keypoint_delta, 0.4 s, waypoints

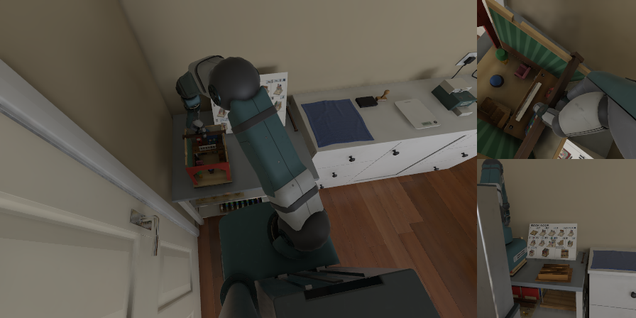R -148 680 529, 59 80 0, -80 59 2, 0, tips 43 50 117, 20 48 122, 5 40 64. Base. Head -10 61. Camera 1652, 0 87 49, 100 0 0

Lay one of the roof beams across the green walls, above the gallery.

R501501500499500501498500501t511480504i500499500m500500500 B500500500 E501500
